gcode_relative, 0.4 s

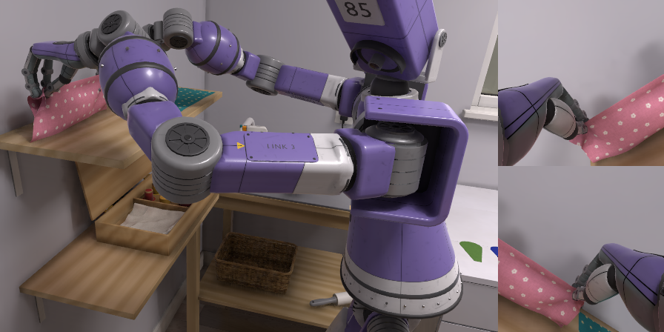R 670 -74 471, 51 0 -86, 86 1 51, 0, tips 15 39 125, 22 52 126, 4 47 126, -12 47 122. L 666 138 472, 51 0 -86, -86 -1 -51, 0, tips 13 -41 124, 22 -49 125, 3 -50 127, -13 -47 121. Base. Camera 93 818 676, 20 -90 -40, -97 -24 6

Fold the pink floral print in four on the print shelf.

T1 G91 G1 X-47.9 Y-0.3 Z-25.1 A-0.1 B0.5 C0.1 S0.0
T2 G91 G1 X-48.5 Y0.5 Z-25.4 A-0.1 B0.4 C0.0 S0.0
